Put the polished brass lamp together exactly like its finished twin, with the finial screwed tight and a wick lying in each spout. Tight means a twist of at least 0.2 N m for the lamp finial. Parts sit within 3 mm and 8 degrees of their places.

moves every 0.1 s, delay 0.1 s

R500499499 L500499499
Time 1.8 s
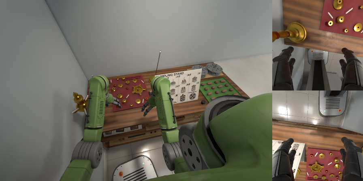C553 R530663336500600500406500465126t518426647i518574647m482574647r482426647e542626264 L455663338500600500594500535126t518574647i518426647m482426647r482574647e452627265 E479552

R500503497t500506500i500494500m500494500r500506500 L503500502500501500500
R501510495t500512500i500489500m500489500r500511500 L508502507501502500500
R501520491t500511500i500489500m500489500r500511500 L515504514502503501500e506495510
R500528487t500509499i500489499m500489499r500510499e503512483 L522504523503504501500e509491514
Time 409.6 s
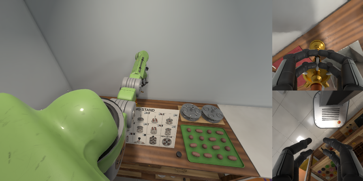C542 R559711221500600500436500577029t518477647i518523646m482523646r482477647e511634163 L511645429500600500575500434000t518507629i518495629m482491630r482509630e495588354 E550542

hold
Li500502499m500504498r500496498
Lt500503500i500497500m500500499r500501499
Lt500507501i500491501m500495500r500505500
Lt500508501i500490501m500493500r500507500
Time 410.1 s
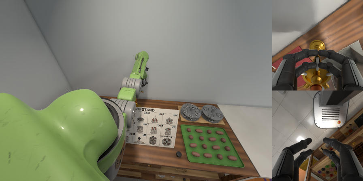C542 R559711221500600500436500577029t518477647i518523646m482523646r482477647e511634163 L511646430500600500575500434000t518509629i518493629m482491630r482510630e495588354 E550542

Lm500493501r500506501
hold
hold
Lm500500501
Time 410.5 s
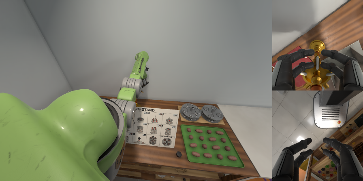C542 R559711221500600500436500577029t518477647i518523646m482523646r482477647e511634163 L511646429500600500575500434015t518516630i518484631m482484631r482516631e495588354 E550542

L500494498m500501500
L500487498m500501500
L500476498501501500500
L502464497502504499500
L504453495503511497500e499490497
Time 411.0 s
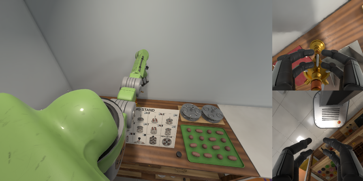C542 R559711221500600500436500577029t518477647i518523646m482523646r482477647e511634163 L511641429500600500575500434016t518516630i518484631m482484631r482516631e495587354 E550542

L507444493505521494500e497491497
L506440492505532492500
L502441493504541492500
Re501501500 L493449496502547495500e489453505
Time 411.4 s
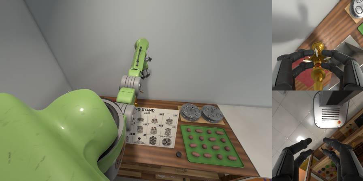C542 R559711221500600500436500577029t518477647i518523646m482523646r482477647e511634163 L514620428508599506553501416016t518516630i518484631m482484631r482516631e494583353 E550542

Re501502500 L481461499500549500500e488447508
Re500502500 L469478500499548505500e488459509
L456493502501547509500e487481507
L448507502503546511500e485501502
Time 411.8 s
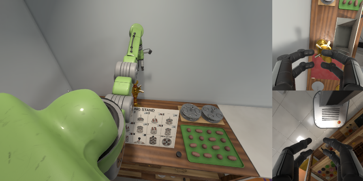C542 R559711221500600500436500577029t518477647i518523646m482523646r482477647e511635163 L507604428512599499488501401016t518516630i518484631m482484631r482516631e490565355 E550542

Re501499500 L443517502505543510500e482520497
L442524501505539508500e478529493
Re500500500 L443528500504537505500e475534493
Re500500500 L445533498503536503500e473538496
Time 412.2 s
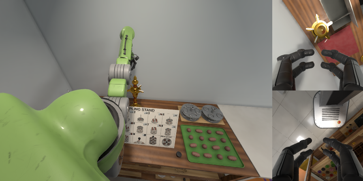C542 R560711221500600500436500577029t518477647i518523646m482523646r482477647e511635163 L484610429498600502432501427016t518516630i518484631m482484631r482516631e482570354 E550542

Re501498500 L447533498501535501500e472536498
L452533498499532500500
L459529498497528500500
L468524497497522500500
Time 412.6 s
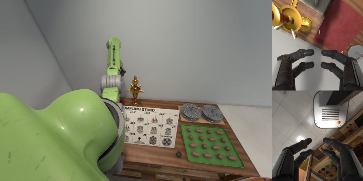C542 R560711221500600500436500577029t518477647i518523646m482523646r482477647e511634163 L462624430499600504405500469016t518516630i518484631m482484631r482516631e470584353 E550542

L478517497497516500500
L488509497498510500500
L495502498
hold
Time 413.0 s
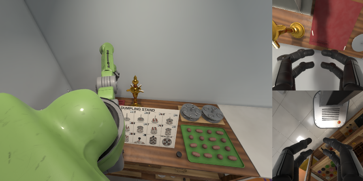C542 R560711221500600500436500577029t518477647i518523646m482523646r482477647e512634163 L452632429500600500400500493016t518516630i518484631m482484631r482516631e465585355 E550542

hold
hold
B498501499
B493506498
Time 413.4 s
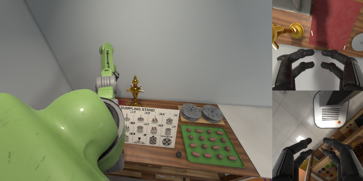C542 R560711221500600500436500577029t518477647i518523646m482523646r482477647e511634163 L451632429500600500400500494016t518516630i518484631m482484631r482516631e464585355 E550542

B485513496
B477521494
B470527492
B463533491
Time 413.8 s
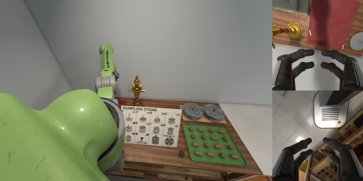C542 R558711221499600500436500577029t518477647i518523646m482523646r482477647e511634163 L450632429499600500400499494016t518516630i518484631m482484631r482516631e463586355 E550542

B457538490
B453542488
B451544487
B449546486
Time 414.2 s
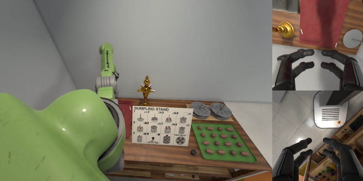C542 R559711221500600500436500577029t518477647i518523646m482523646r482477647e515634163 L451632429500600500400500494016t518516630i518484631m482484631r482516631e467586355 E550542

B448546487
B448546487
B450544487
B454541488
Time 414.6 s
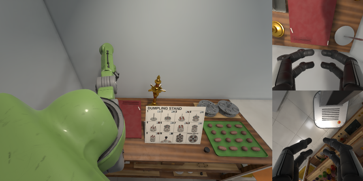C542 R560711221500600500436500577029t518477647i518523646m482523646r482477647e516634163 L451632429500600500400500494016t518516630i518484631m482484631r482516631e468586355 E550542

B459537489
B464532491
B470526492
B478519494
